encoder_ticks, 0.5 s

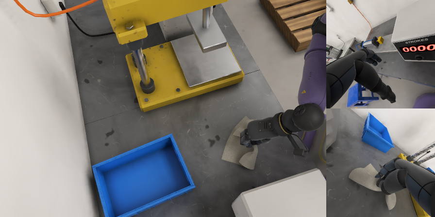R joints -21 12 -1 114 -26 -83 77, 282 -385 63, 0 -2 -100, 34 -94 1, 0, tips 17 40 102, 26 50 106, 7 50 106. L joints 32 1 -65 110 -1 -109 65, 353 -41 226, -8 0 -100, -100 0 8, 83, tips 17 11 104, 26 -92 107, 7 -92 107. Torso joints 499. Camera 618 -421 868, -35 -30 -89, -48 87 -11
1815,2186,2037,3351,1752,1104,2928,0,17,40,102,26,50,106,7,50,106,2416,2056,1307,3300,2032,813,2785,83,17,11,104,26,-92,107,7,-92,107,499

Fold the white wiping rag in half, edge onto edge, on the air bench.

1671,2255,2002,3373,1645,1310,2962,0,22,65,85,26,25,90,7,36,99,2416,2056,1308,3300,2033,813,2785,83,17,11,104,26,-92,107,7,-92,107,499
